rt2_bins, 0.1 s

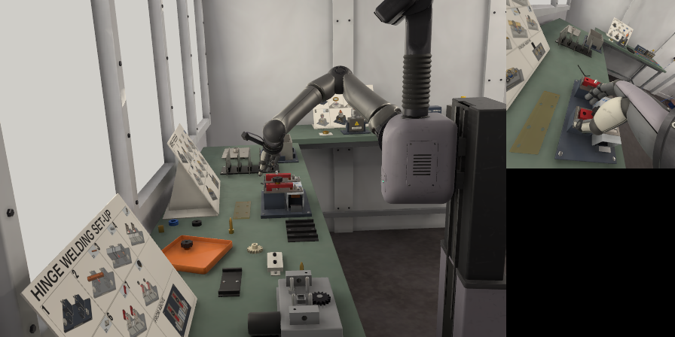R 481 -291 1001, 37 -12 -92, -23 -97 3, 41, tips 12 13 104, 20 67 105, 5 66 105, -9 34 55. Base. Camera 263 1205 1403, 16 -95 -25, -99 -15 -5

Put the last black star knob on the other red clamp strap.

0 128 128 128 128 128 128 125 128 128 128 128 128 128 128 128 128 128 128 128 129 119 136
